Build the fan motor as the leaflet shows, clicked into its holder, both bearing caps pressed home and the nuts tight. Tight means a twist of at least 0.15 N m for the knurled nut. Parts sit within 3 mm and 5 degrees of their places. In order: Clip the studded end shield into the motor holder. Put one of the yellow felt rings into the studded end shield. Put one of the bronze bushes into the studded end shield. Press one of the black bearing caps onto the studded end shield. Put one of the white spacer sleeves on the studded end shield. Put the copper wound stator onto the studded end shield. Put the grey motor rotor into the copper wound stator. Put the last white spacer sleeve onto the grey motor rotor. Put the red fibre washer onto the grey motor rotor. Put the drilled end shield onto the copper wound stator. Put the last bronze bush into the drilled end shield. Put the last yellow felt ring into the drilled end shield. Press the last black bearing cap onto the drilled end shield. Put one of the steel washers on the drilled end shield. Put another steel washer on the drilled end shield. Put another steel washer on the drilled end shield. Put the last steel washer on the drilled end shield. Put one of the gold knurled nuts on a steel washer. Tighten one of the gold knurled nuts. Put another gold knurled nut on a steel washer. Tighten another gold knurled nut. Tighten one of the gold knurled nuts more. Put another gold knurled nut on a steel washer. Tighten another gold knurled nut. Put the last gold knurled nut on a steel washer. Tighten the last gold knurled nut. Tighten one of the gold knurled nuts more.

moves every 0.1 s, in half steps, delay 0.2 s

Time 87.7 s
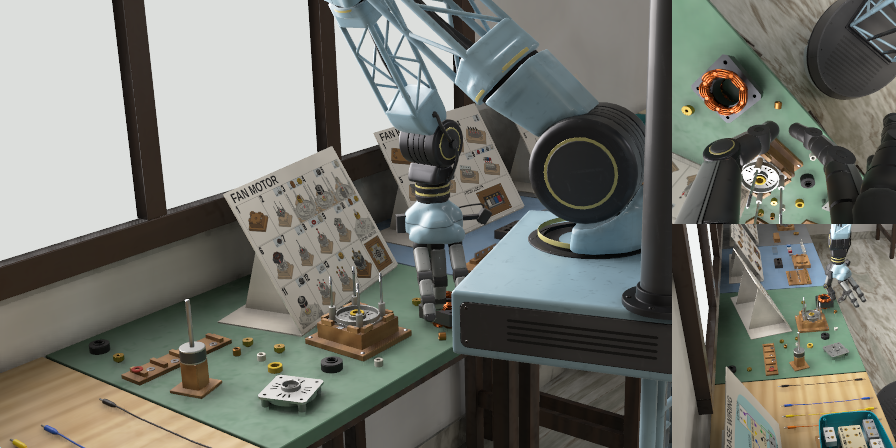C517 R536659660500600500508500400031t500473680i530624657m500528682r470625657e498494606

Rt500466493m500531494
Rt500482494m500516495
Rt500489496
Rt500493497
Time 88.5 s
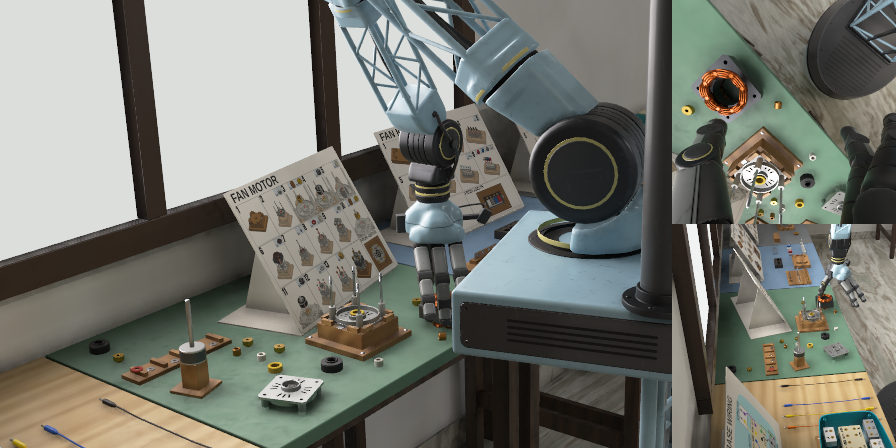C517 R536657660500600500510500400151t500412676i530624657m500586678r470625657e499493604

R475438483500480500500t500510500m500490500e514458430
R463442482500478500500t500508500m500490500e514462430
R456454485500476500500t500507500m500490500
R453472488499470498500t500506500m500489500
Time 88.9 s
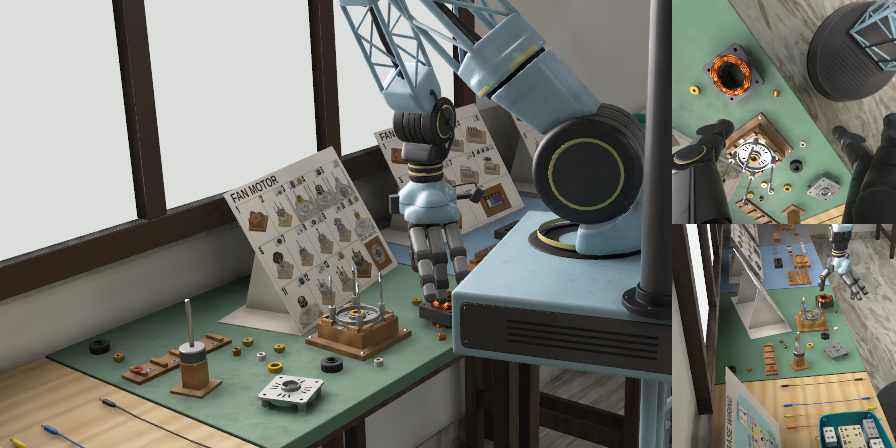C517 R532646656500600501522501402129t500422676i530624657m500575678r470625657e503484590

R448486491499468498500t500506500m500489500
R441492492500468500500t500507499m500489500
R439496491498468501500t500508499m500489500
R439498491498466501500t500508500m500489500
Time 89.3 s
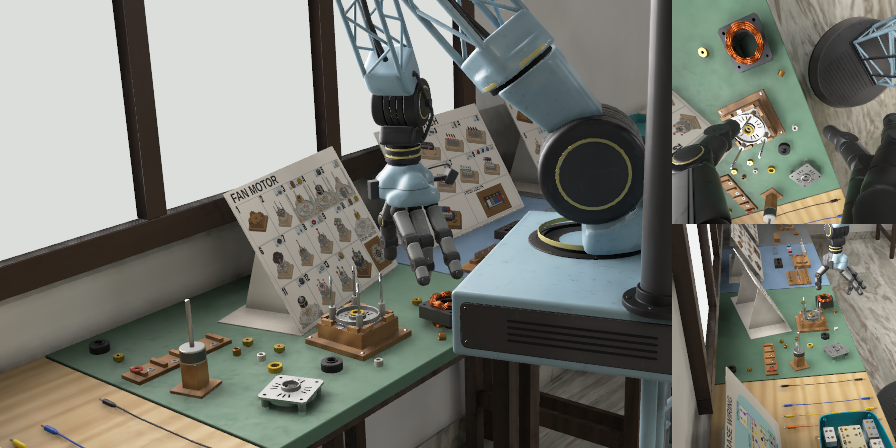C517 R521640654500600501543500410108t500429677i530624657m500561678r470625657e503481582

R438500493500466500500t500508500m500489497
R438500493501468502500t500509500m500489492
R437498491501468502500t500509500m500489488
R437498491500468500500t500510500m500490486
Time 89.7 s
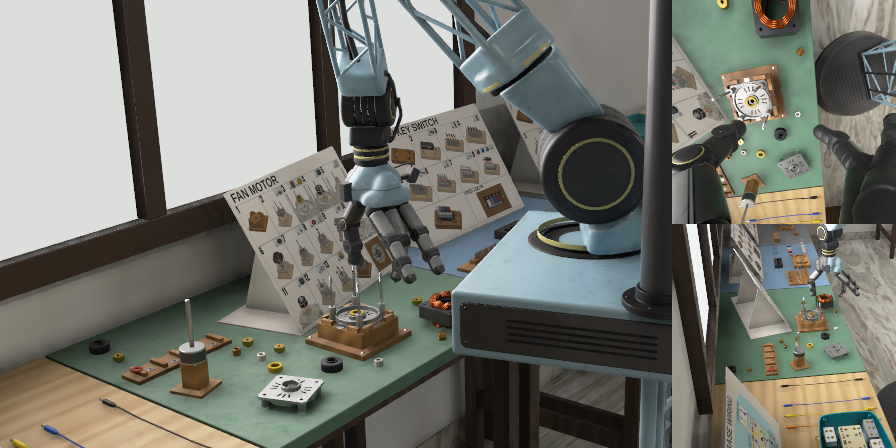C517 R507640652500600500564500423085t500438676i530624657m500547676r470625657e501482578

R439498491500468500500t500509499m500490490
R437500491500468500500t500509495m500490495
R439498492501468502500t500510490m500490498
R438498493499468503500t500511486m500494499
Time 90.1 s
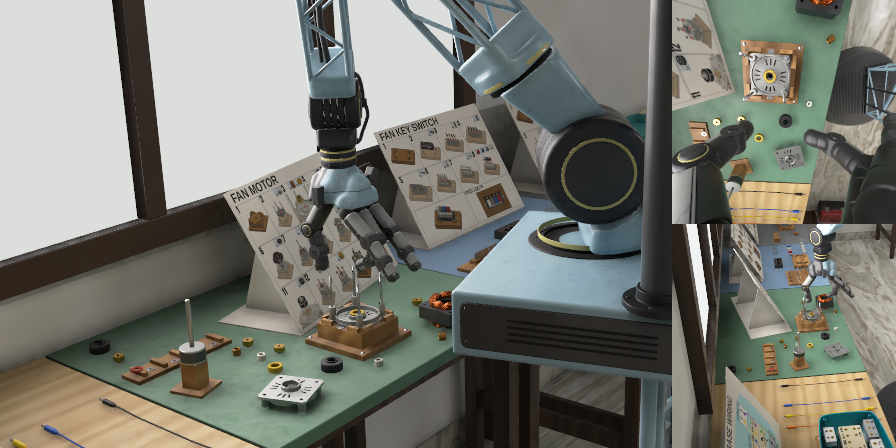C517 R494639650501600500581500441060t500449676i530624657m500533661r470625657e499483575

R439498492498468501500t500510486m500495499
R438500495500468500500t500510491m500497500
R438502495501468502500t500508496
R442506498501468502500t500507499
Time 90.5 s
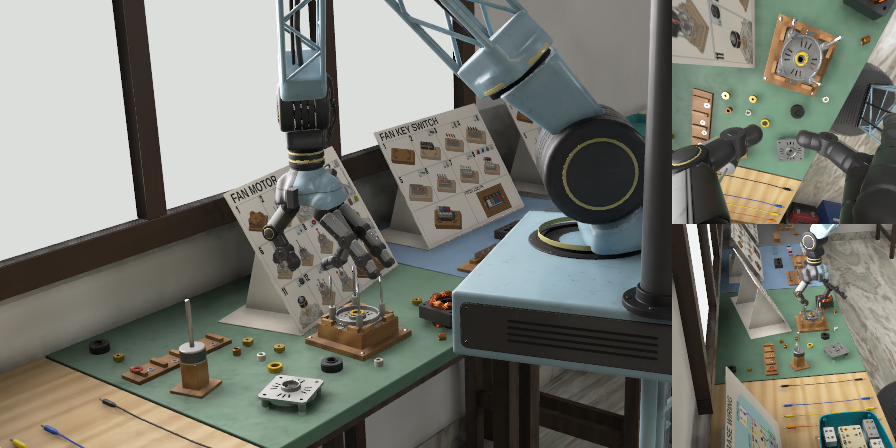C517 R480639649500600500593500462037t500464660i530624657m500524660r470625657e497484573

R441514505500470500500t500505501
R435524512500474500500
R436532518499480503500t500503500i500498502m500497499r500497503
R441538525499482503500t500501500i500501500m500501500r500500501
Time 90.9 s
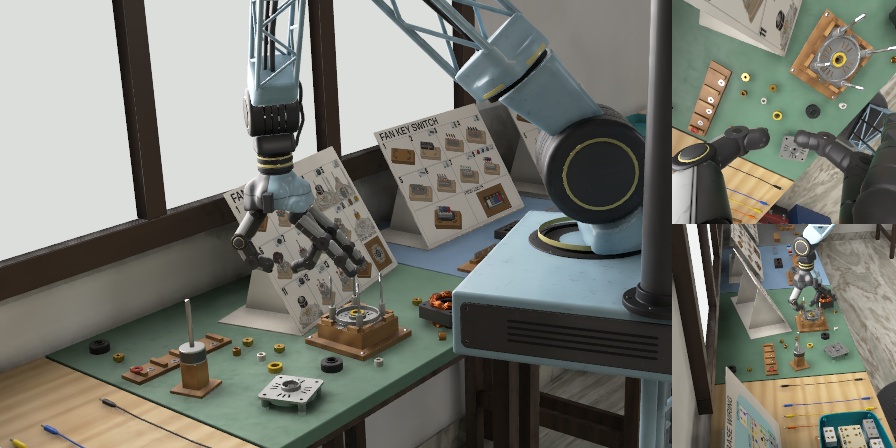C517 R467641650501600500599499485028t500472658i530624657m500523660r470625657e492489575

R444540527501480502500m500499500
R444542526501478502500t500502500m500501500r500501499
R451548522501482502500
R460558518501488502500
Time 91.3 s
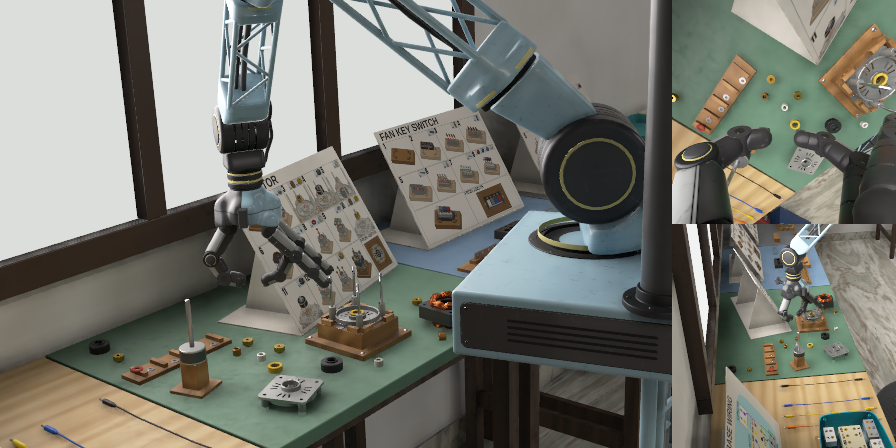C517 R454650655501600500600499500026t500473658i530625657m500522660r470624657e484499581

R473558512501494502500
R487548506
R499530503
R502512499
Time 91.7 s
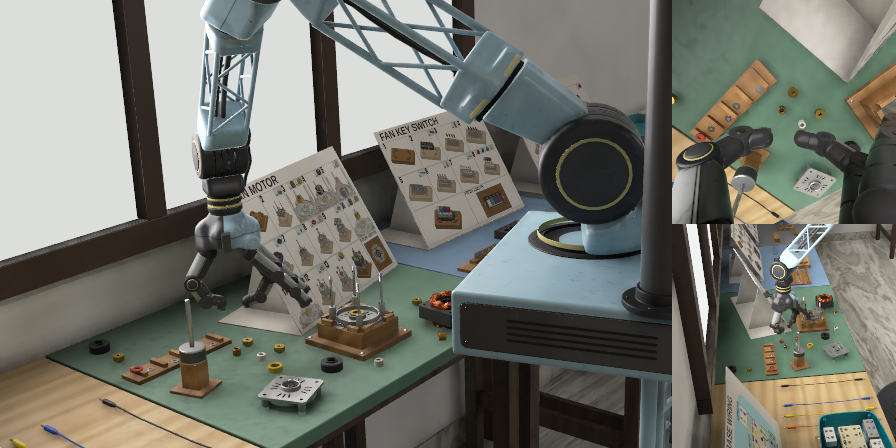C517 R446662658501600500600499508025t500475658i530624658m500523660r470624657e478509586

R502502499
hold
hold
hold
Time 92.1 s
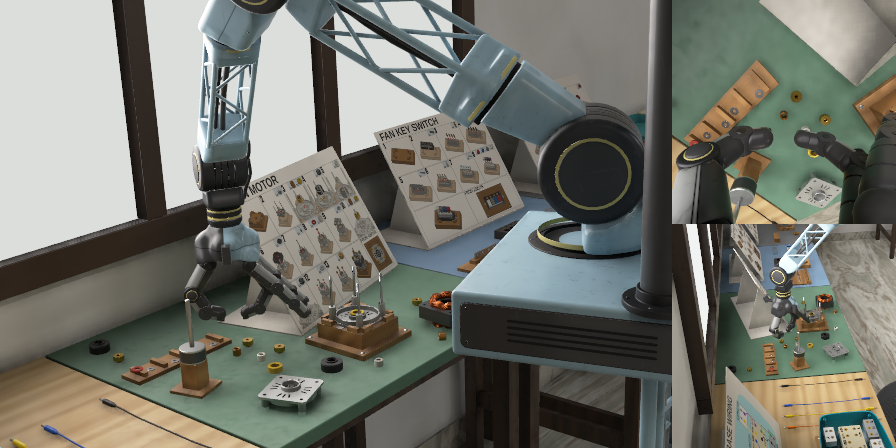C517 R446664658500600500600500508025t500475658i530624658m500523660r470624657e478509587

R502508499500498500500
R502516499500496500500
R500526500500494500500
R500532500500490500500
R500534500500490500500
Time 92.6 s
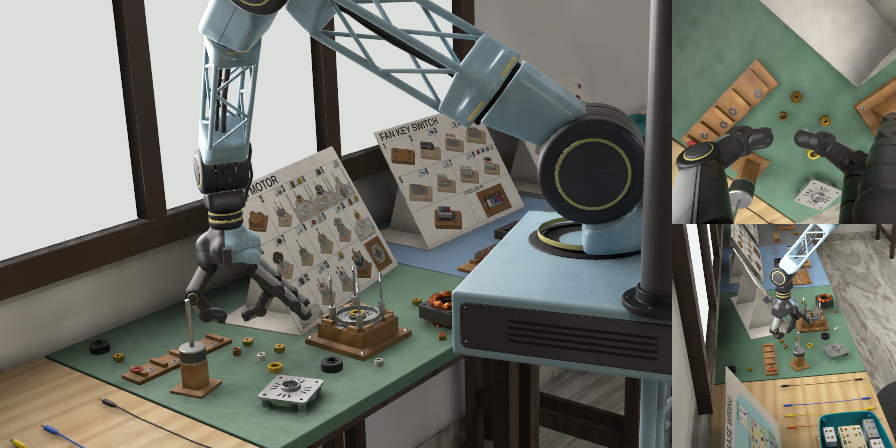C517 R446667658500600500599500510025t500475658i530624658m500523660r470624657e478511588

R500534500500492500500
R500534500
R500534500
R498526501
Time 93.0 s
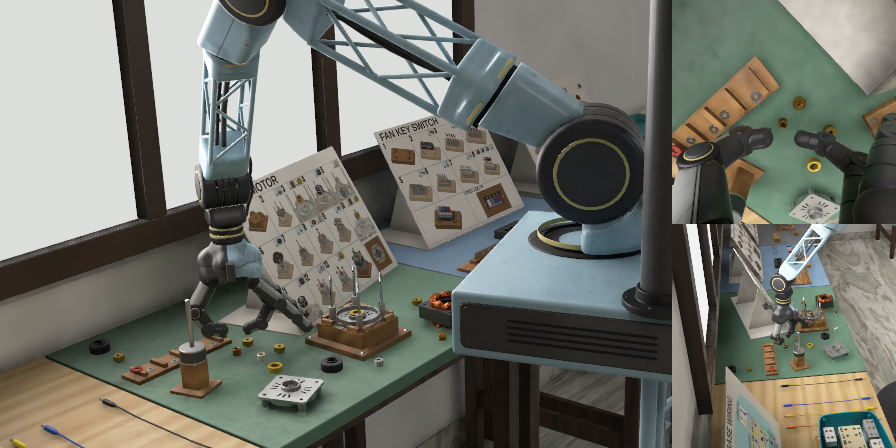C517 R447674658500600500599500517025t500475658i530624658m500523660r470624657e476516592

R500518500
R502510499
hold
hold
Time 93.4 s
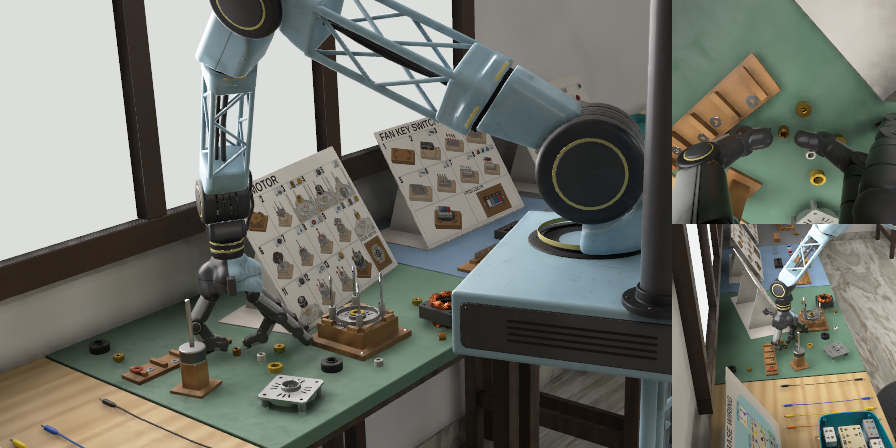C517 R446679658500600500599500516025t500475658i530624658m500523660r470624657e474518593

hold
hold
R499500498
hold
R501500497
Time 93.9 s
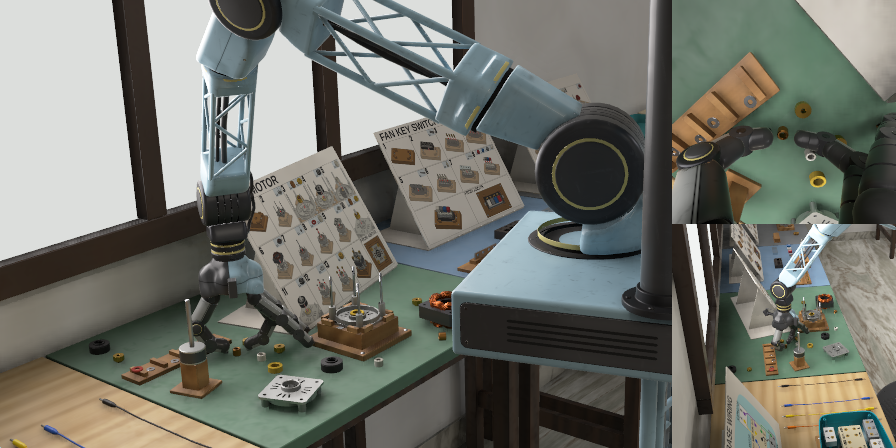C517 R446680658500600500599500516025t500475658i530624658m500523660r470624657e475518593

hold
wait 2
Rt500503500i500501499m500497500
Rt500505500m500495500
hold
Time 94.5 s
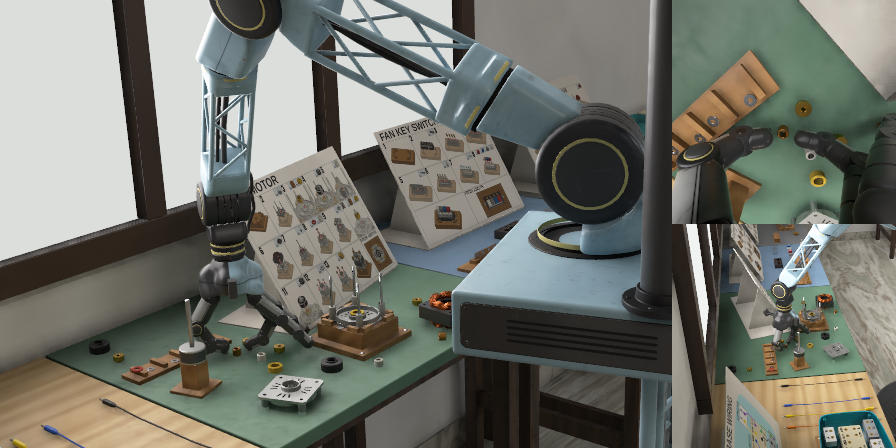C517 R446680658500600500599500516024t500475658i530624658m500522660r470624657e475518593

Rt500504500m500495500
Rt500503500m500495500
Rt500503500m500495500
Rt500504499m500495500
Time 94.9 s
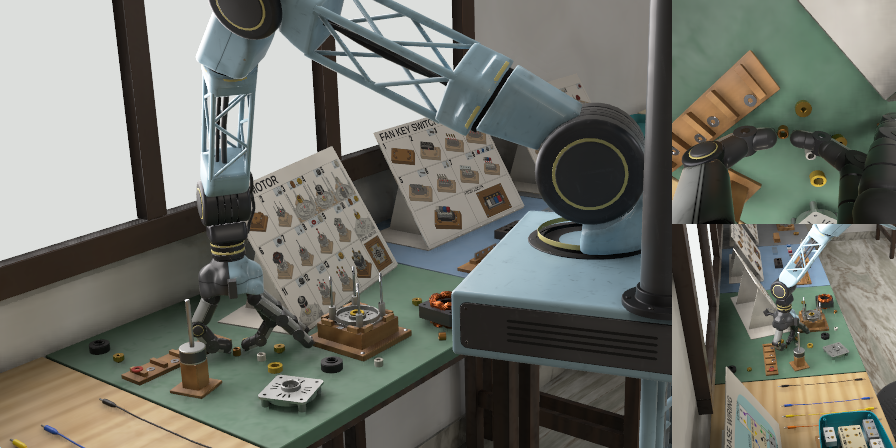C517 R447680658500600500599500516013t500480658i530623658m500516660r470624657e475518593

Rt500504499m500495500
Rt500504500m500495500
Rt500501499i500501499m500498499r500499501
Rt500502498i500498502m500495497r500494505
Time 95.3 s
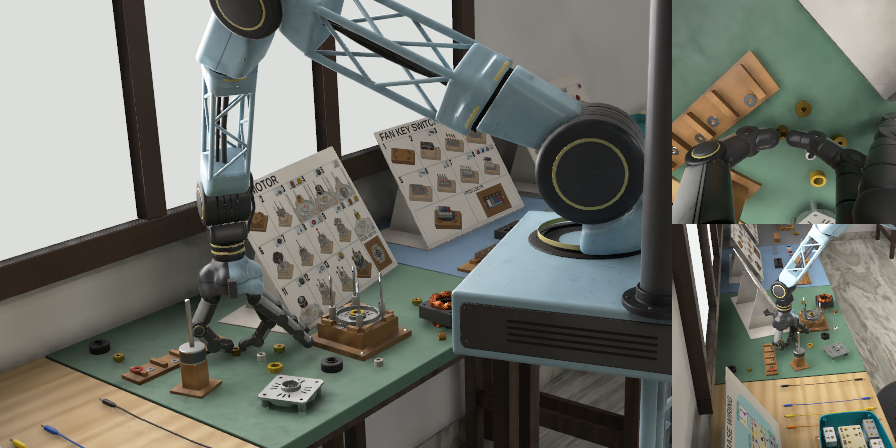C517 R447679658500600500599500516007t500482659i530623658m500512661r470624657e475518593

Ri500494505r500493506
Rt500504498i500492506m500494497r500492506
Ri500493505r500492506
Ri500496503r500492506
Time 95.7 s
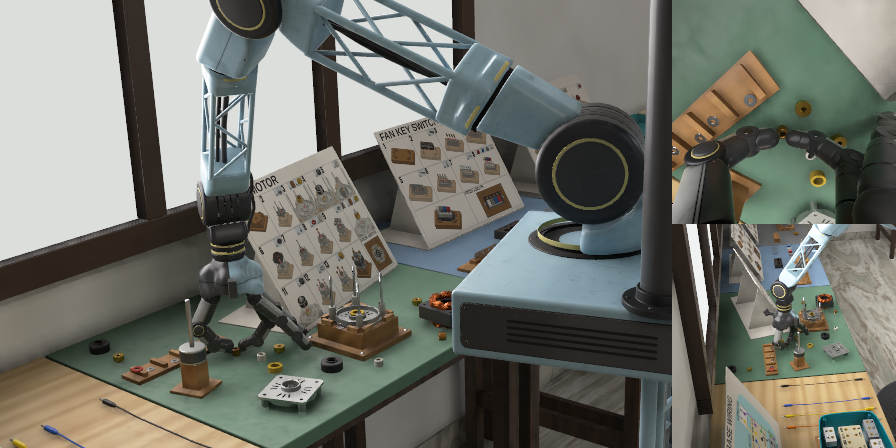C517 R447679658500600500599500516007t500482658i530616665m500512660r470618663e475518593

Rr500492505
Rr500492505
Rr500492505
Ri500502499r500493504
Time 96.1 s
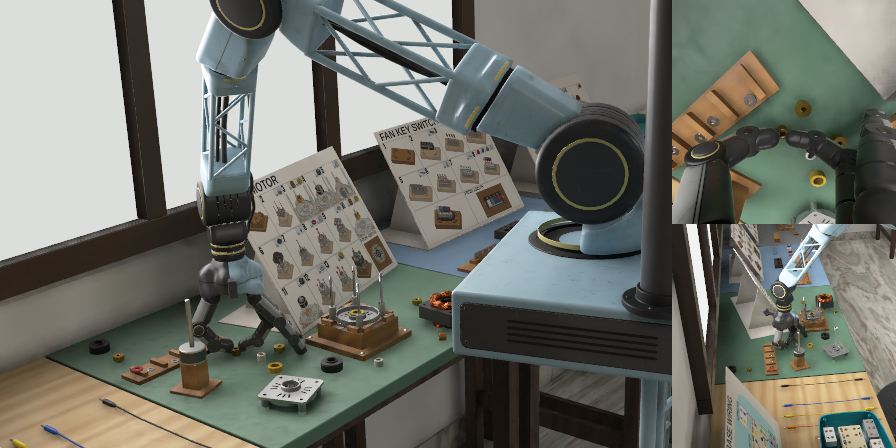C517 R447679658500600500599500516007t500482658i530609669m500512660r470608669e475518593

hold
hold
hold
hold
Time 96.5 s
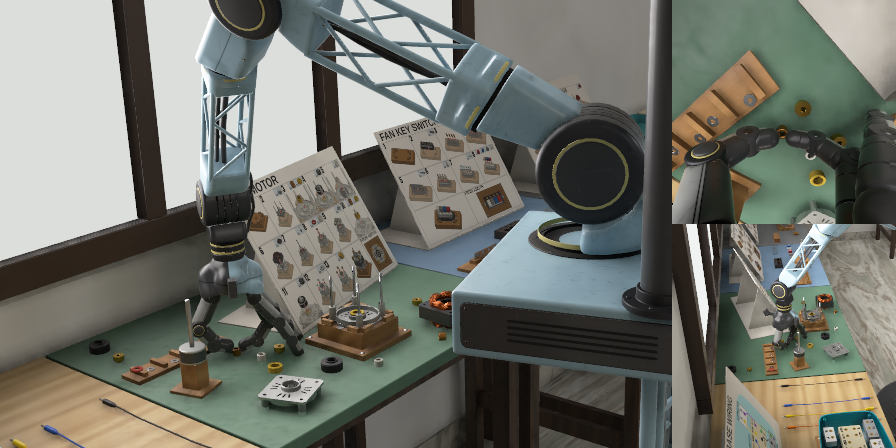C517 R447679658501600500599499517007t500482658i530611668m500512660r470604671e474518593

hold
R498496501e501496497
R499490498e502494495
R500486500e505488496
R501482502e507488497
R501482502e506488495
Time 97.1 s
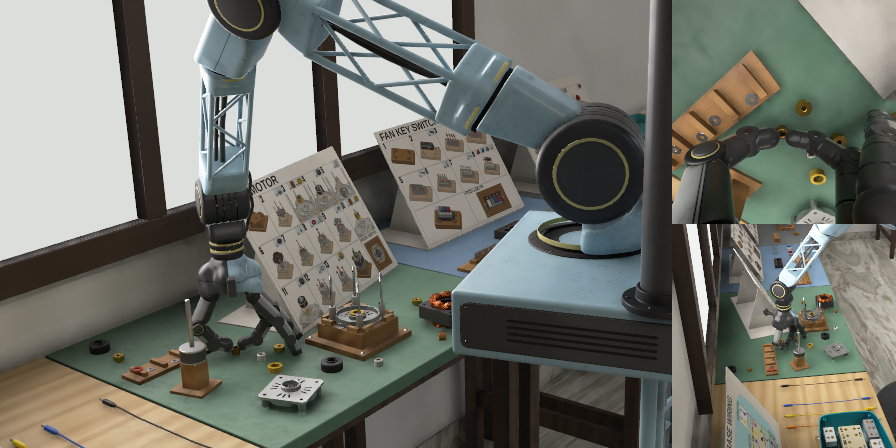C517 R446678657500600500599500516007t500482658i530611668m500512660r470601673e475517592

R500482500e506488493
R500480500e504488494
R500482500
R497484499
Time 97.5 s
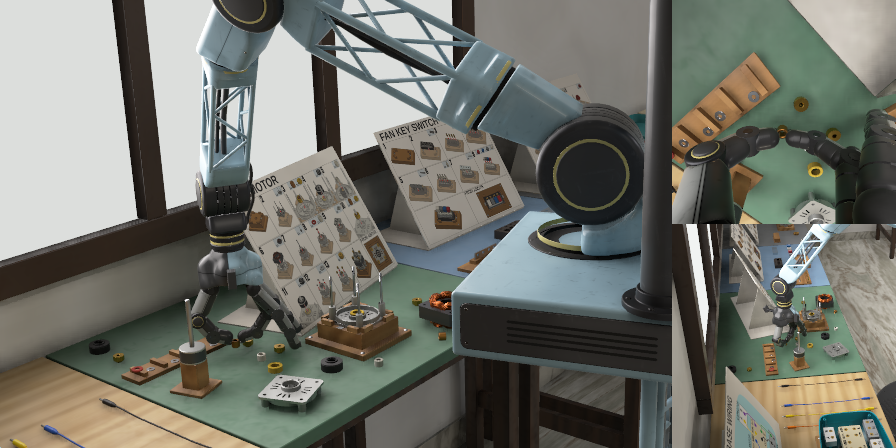C517 R446674658500600500599500516007t500482658i530611668m500512660r470601673e476515590

R500486500
R500492500
hold
R500500500
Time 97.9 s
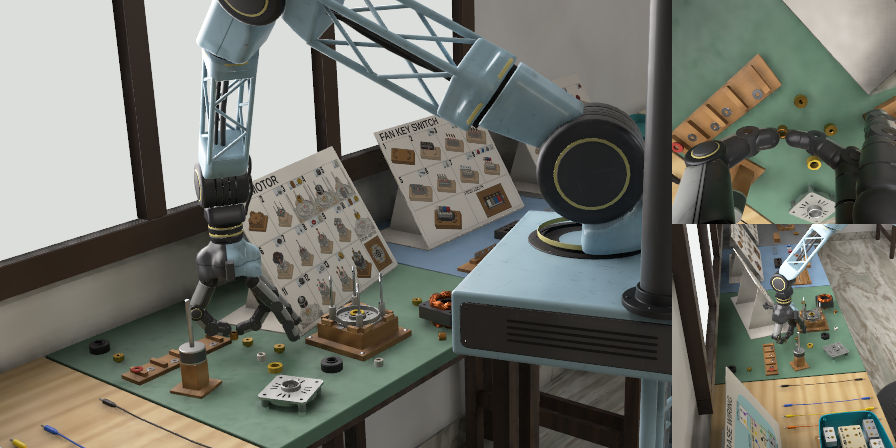C517 R446671658500600500599500516007t500482658i530611668m500512660r470601673e477513589

hold
hold
R503486501500496500500
R505470502500492500500
R512450503500490500500
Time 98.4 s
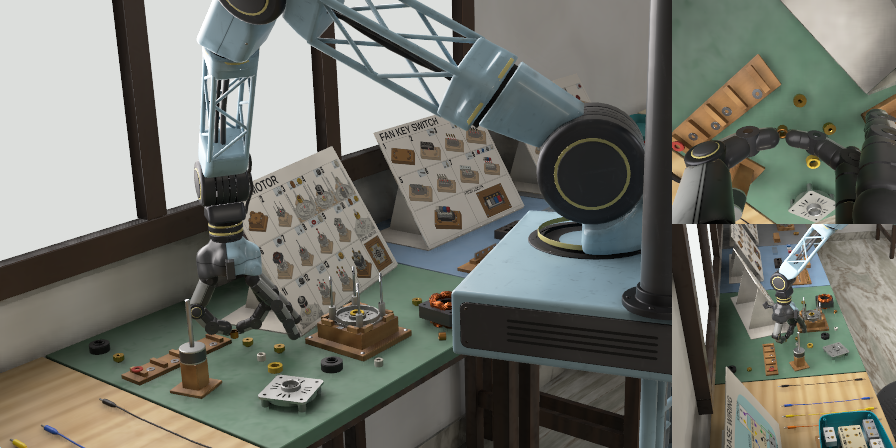C517 R446671658500600500599500517007t500482658i530611668m500512660r470601673e477512589

R515436504500488500500
R515432504500486500500
R516432501500484500500
R520434504499484498500
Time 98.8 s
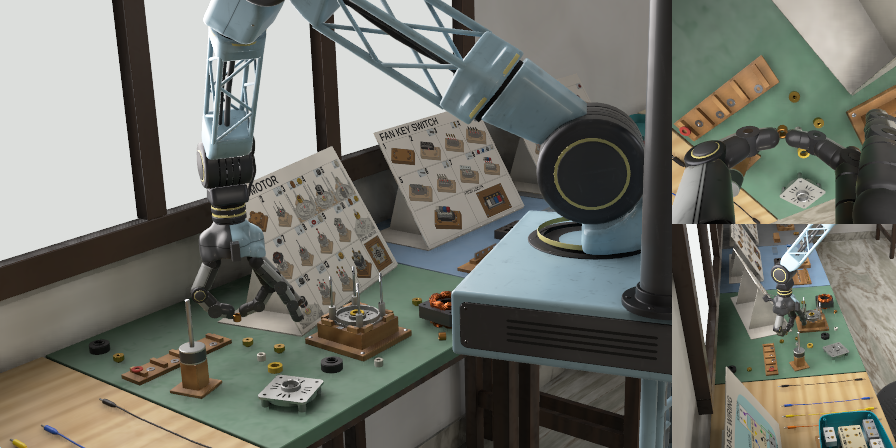C517 R449659658500600500597500525007t500482658i530611668m500512660r470601673e483503587

R525436506499484498500
R536448508500482500500
R549462511500480500500
R561478514499480498500
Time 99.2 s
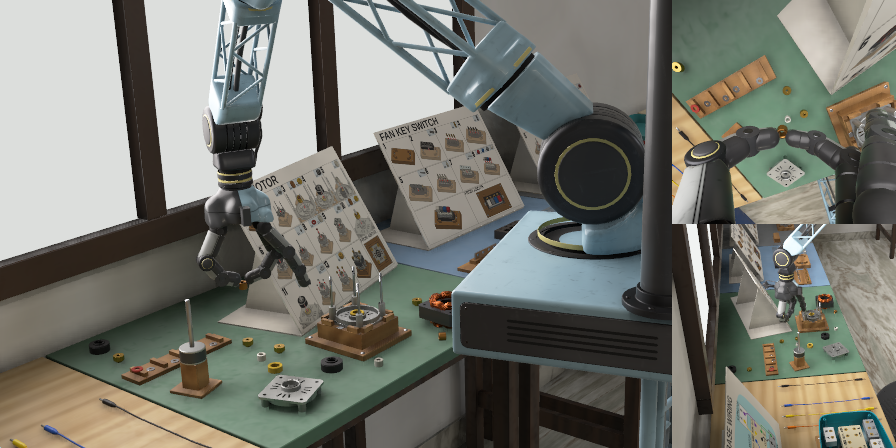C517 R454645659500600500593500537007t500482658i530611668m500512660r470601673e491493586

R566490514497480499500
R568496513498480501500
R568498515500482500500
R568500513499482498500
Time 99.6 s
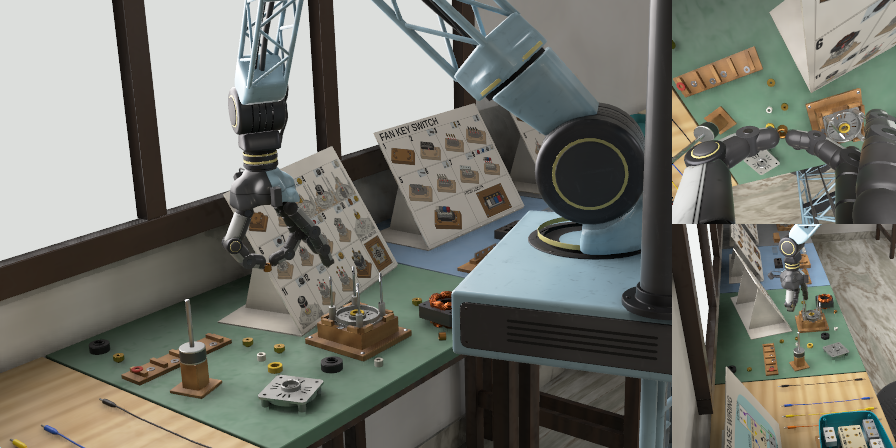C517 R467641662499600500586501551007t500482658i530611668m500512660r470601673e500486591

R566500514499482498500
R567498516500482500500
R569500512500482500500
R568502513499482498500
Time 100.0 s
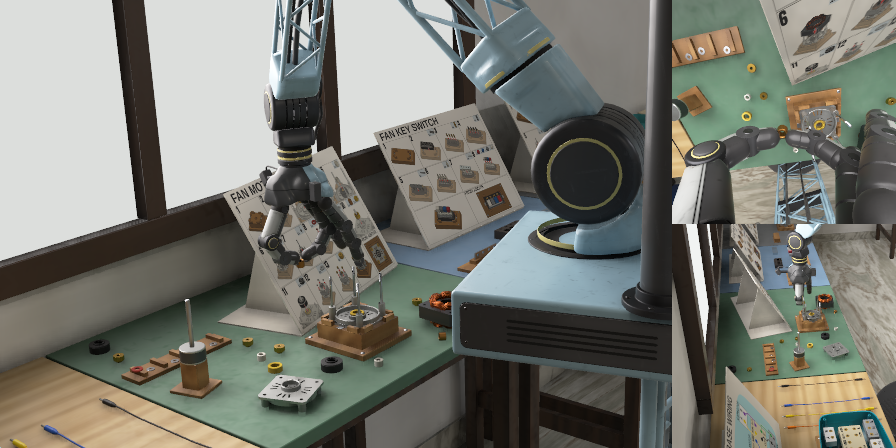C517 R481641665500600500578501562007t500482658i530611668m500512660r470601673e507482596

R566506514499482498500
R559524513500484500500
R549540511500486500500
R531556506
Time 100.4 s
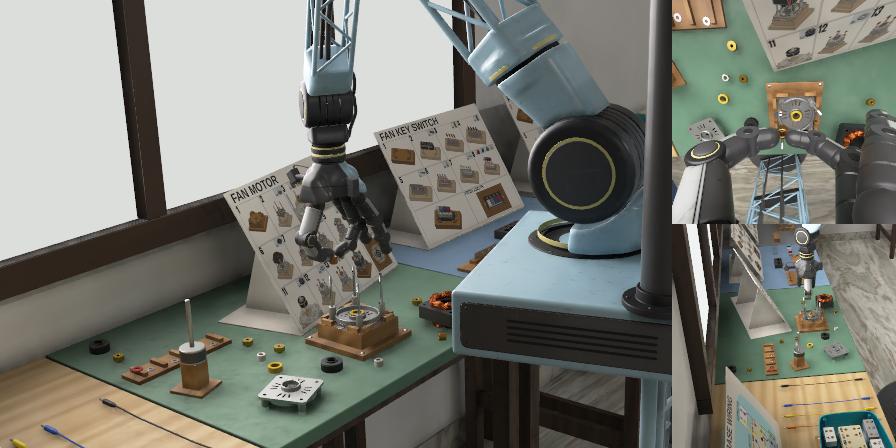C517 R496642668500600500569500572007t500482658i530611668m500512660r470601673e514480603

R513564500
R504568500
R503566501
R500554500
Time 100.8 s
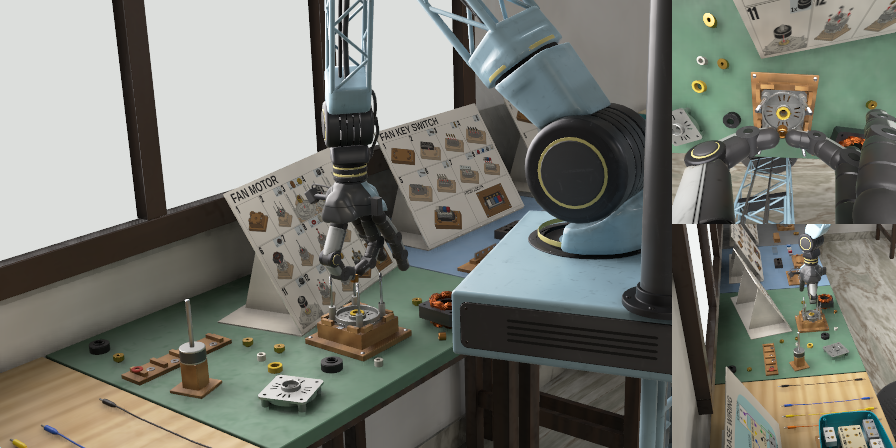C517 R501655669500600499566501576007t500482658i530611668m500512660r470601673e512487613

R499538498
R499518498
hold
hold
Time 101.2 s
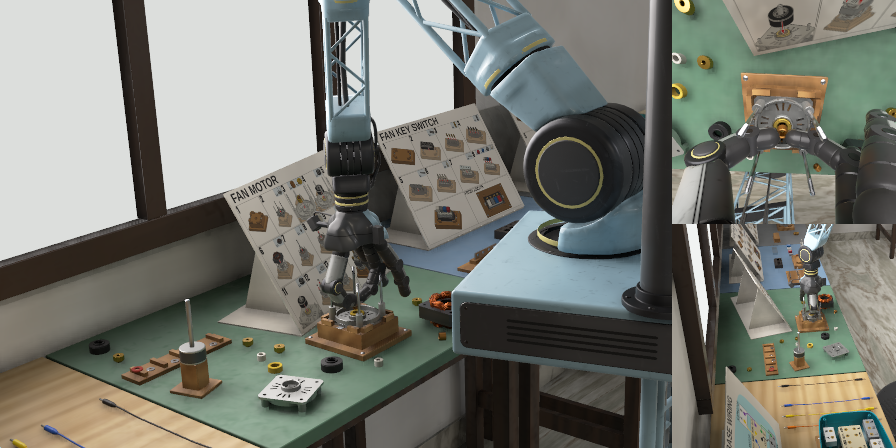C517 R501665669500600499566500576007t500482658i530611668m500512660r470601673e510492619

hold
hold
R500502500
R500504500
R500504500
